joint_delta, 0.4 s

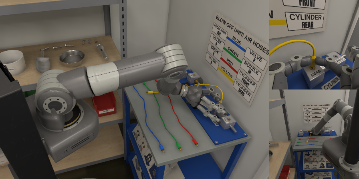R joints 29 77 36 92 70 -107 88, 758 -234 80, 56 -81 -20, -82 -57 -1, 5, tips 0 -17 159, 30 96 176, 0 11 161, -30 95 176. Torso joints 855. Base. Camera -124 -590 870, 51 58 -64, 75 -66 1

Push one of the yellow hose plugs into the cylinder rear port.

R505492509513509520481495t500518488i500500500m500472479r500500500 B500500500
